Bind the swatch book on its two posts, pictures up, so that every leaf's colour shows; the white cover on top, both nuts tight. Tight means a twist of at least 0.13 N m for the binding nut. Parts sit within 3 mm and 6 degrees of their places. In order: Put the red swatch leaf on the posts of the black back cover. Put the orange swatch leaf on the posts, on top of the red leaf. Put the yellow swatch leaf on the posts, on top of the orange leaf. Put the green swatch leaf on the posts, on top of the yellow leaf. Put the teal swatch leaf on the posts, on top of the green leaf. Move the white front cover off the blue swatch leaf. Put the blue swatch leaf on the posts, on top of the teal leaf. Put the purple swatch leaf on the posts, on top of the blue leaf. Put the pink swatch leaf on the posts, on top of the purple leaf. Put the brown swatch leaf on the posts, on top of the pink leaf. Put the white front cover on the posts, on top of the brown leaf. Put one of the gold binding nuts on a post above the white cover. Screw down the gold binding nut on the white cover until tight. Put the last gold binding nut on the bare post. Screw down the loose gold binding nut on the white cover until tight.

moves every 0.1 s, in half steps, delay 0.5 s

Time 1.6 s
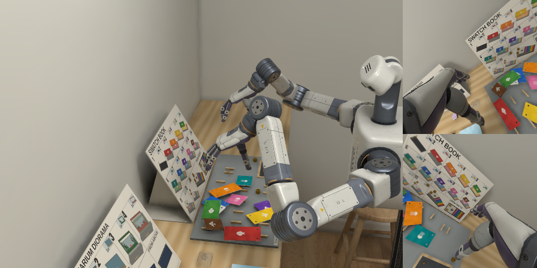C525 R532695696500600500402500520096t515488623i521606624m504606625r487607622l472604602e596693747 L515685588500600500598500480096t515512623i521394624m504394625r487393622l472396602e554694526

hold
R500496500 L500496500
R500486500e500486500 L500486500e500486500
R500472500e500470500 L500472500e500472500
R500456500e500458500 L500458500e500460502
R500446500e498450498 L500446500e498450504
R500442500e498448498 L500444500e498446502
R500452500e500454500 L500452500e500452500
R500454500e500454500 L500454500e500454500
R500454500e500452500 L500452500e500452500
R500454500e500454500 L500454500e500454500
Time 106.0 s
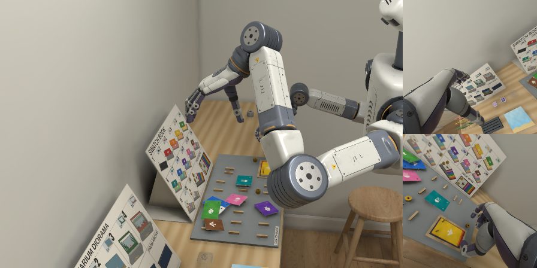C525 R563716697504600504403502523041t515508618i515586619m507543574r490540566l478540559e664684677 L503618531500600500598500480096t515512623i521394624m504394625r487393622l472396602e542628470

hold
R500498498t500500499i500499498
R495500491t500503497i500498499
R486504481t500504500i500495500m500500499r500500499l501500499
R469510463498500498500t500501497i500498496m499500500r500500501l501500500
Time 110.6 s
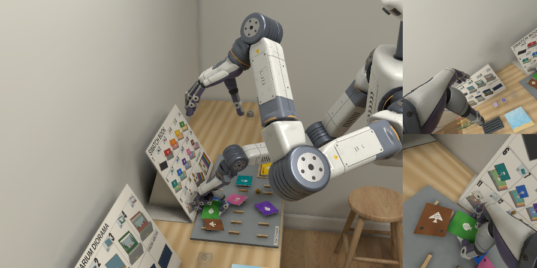C525 R502749622512599498403512521037t515511613i515583614m506543574r490540566l478539559e599693646 L503616531500600500598500480096t515512623i521394624m504394625r487393622l472396602e542626469

Rm500500497r500500497
Rm500500497r500500497l500500498
Rm500500497r500500497l500500498
Rm500500497r500500497l500500498
hold
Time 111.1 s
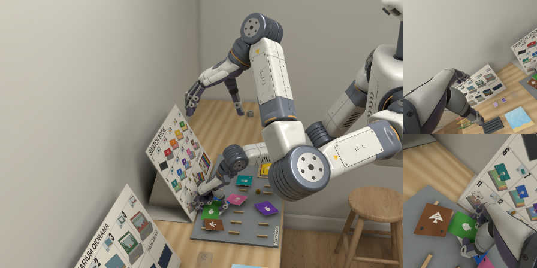C525 R502748622512599498403512521033t515514611i516579612m506543572r490540564l479540558e599693646 L503616531500600500598500480096t515512623i521394624m504394625r487393622l472396602e542626469

R500498500m500500497r500501497l500501498
R500490500
R500480502
R500470502m500501498r500501498l500501498
R500468500
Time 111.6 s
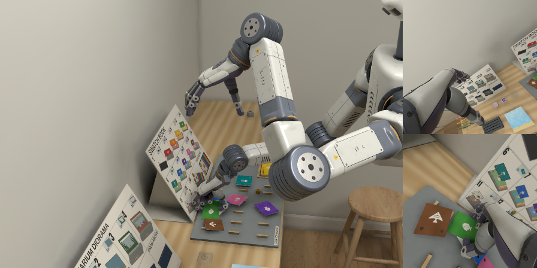C525 R502749622512599498403512521033t515513611i516579612m506543567r490540560l479540554e599693646 L503616531500600500598500480096t515512623i521394624m504394625r487393622l472396602e542626469

R500470500
R500476500t501507499m500501499r499502499
R498482500
R498490500
R500496500
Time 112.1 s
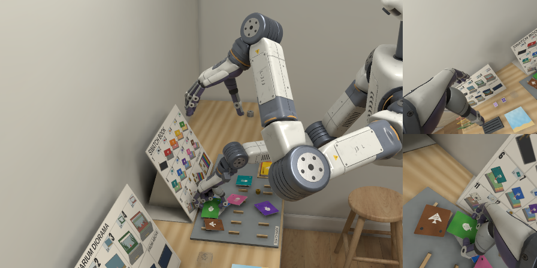C525 R502744623512599498403512521033t515513611i516579612m506544564r490541557l478541552e599692647 L503616531500600500598500480096t515512623i521394624m504394625r487393622l472396602e542626469

hold
hold
hold
R502490502500496500500
R504480504500492500500
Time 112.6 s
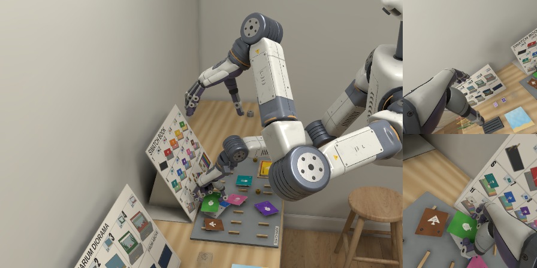C525 R502740623512599498403512521034t515513611i516579612m506545563r490543556l478542551e599692647 L503616531500600500598500480096t515512623i521394624m504394625r487393622l472396602e542626469

R513474515500478502500
R523478528500462502500
R538488544500444504500
R547494553500432504500
R551500557500428504500
R549500555498428502500
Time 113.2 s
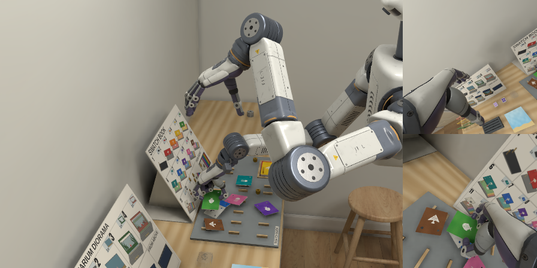C525 R503737623511599499402511514034t515513611i516579612m506545563r490543556l478542551e600691650 L503616531500600500598500480096t515512623i521394624m504394625r487393622l472396602e542626469

R547500553500432500500
R545498552500434500500
R545498552500434500500
R545500552500434498500
R547502553502432496500
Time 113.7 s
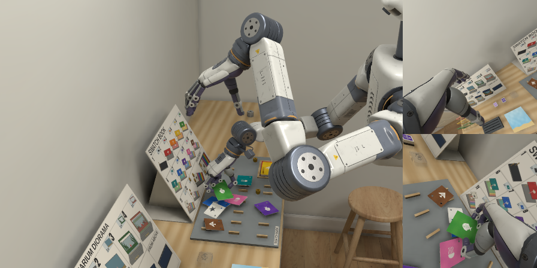C525 R514735636508600504408509462034t515513611i516579612m506545563r490543556l478542551e609686670 L503616531500600500598500480096t515512623i521394624m504394625r487393622l472396602e542626469

R547502555502430496500
R551500557504426496500
R553500559505424494500
R557500562507418493500
R558502564507416491500
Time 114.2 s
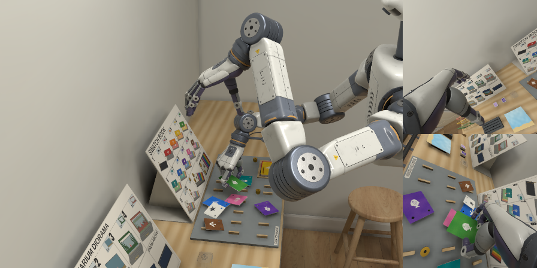C525 R525735649504599509443510418034t515513611i516579612m506545563r490543556l478542551e613677682 L503616531500600500598500480096t515512623i521394624m504394625r487393622l472396602e542626469

R558502566507414491500
R558502570509414489500
R558500570511414487500
R558500570511414485500
R556500569511416485500
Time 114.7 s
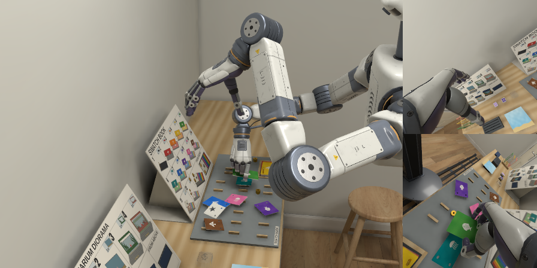C525 R538735664500599515506515401034t515513611i516579612m506545563r490543556l478542551e612670687 L503616531500600500598500480096t515512623i521394624m504394625r487393622l472396602e542626469

R552500565513420485500
R547500559513428485500
R544502548511438487500
R534506539509452489500
R527510529507464491500
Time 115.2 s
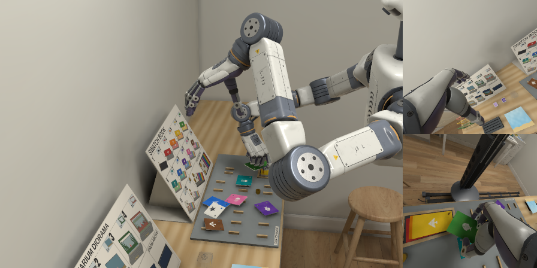C525 R552735681495598521571518432034t515513611i516579612m506545563r490543556l478542551e610664691 L503616531500600500598500480096t515512623i521394624m504394625r487393622l472396602e542626469

R516516518505478494500
R509520509502486496500
R504518502502494498500
R502512500t502508499i500494499
R500506500
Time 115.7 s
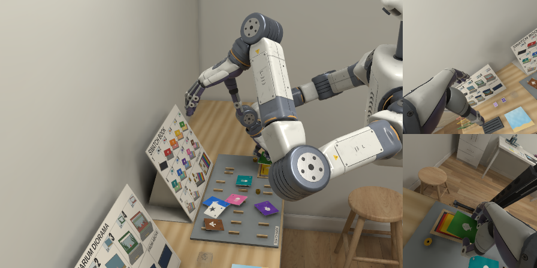C525 R561736693493596526596514475034t515513611i516579612m506545563r490543556l478542551e613661694 L503616531500600500598500480096t515512623i521394624m504394625r487393622l472396602e542626469

hold
hold
hold
R500504500
R500508498502500500500
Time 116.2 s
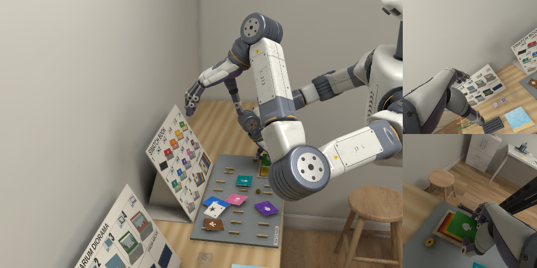C525 R562739694493596527597512481034t516513611i515579611m506545563r490543556l478542551e613662694 L503616531500600500598500480096t515512623i521394624m504394625r487393622l472396602e542626469

R500510498
R500508500502500502500
R502506500
R502504500t500507499
R500502500
R500502500
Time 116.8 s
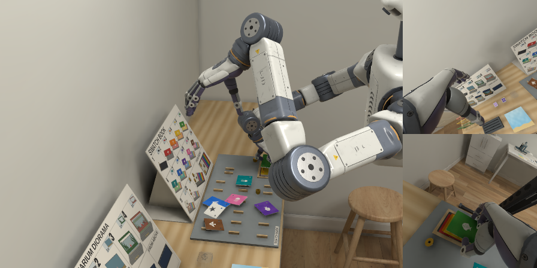C525 R562740694493596528597513481034t517513611i515579611m506545563r490543556l478542551e613662693 L503616531500600500598500480096t515512623i521394624m504394625r487393622l472396602e542626469

R498502500
R498504498
R500504498
hold
R502502500
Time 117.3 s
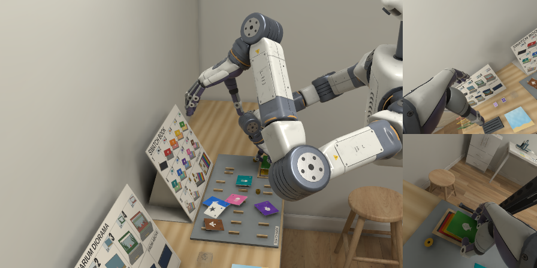C525 R563741694492596528597514481034t516513611i515579611m506545563r490543556l478542551e613663693 L503616531500600500598500480096t515512623i521394624m504394625r487393622l472396602e542626469

R500502500
R500504500t499508499i501494499
R498504500
hold
hold
